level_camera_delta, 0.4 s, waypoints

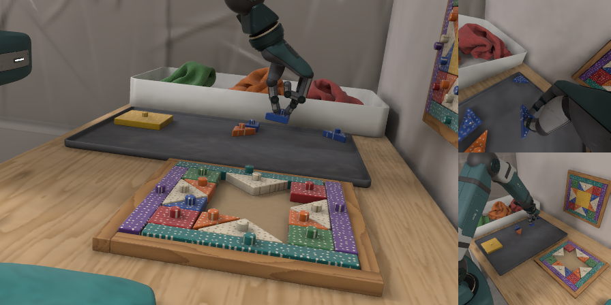R 124 163 909, -6 98 20, 100 6 0, 2, tips 15 34 124, 16 58 126, 6 44 68. Base. Camera 1033, 3 28 96, 100 -9 0

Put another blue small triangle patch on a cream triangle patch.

R504491422521566532498t501504499i501496499m500500500 B500500500
